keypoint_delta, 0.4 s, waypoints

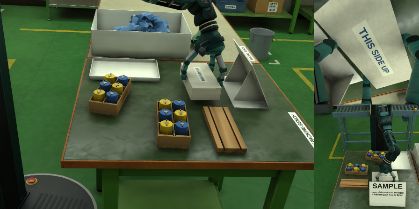R 201 526 1147, 2 100 1, -61 1 80, 117, tips 0 -63 153, 64 37 152, -55 32 153. Base. Camera 586, 3 49 87, 100 -7 0

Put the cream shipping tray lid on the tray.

R499457500491499511509499488t500508500i477487502m515494500
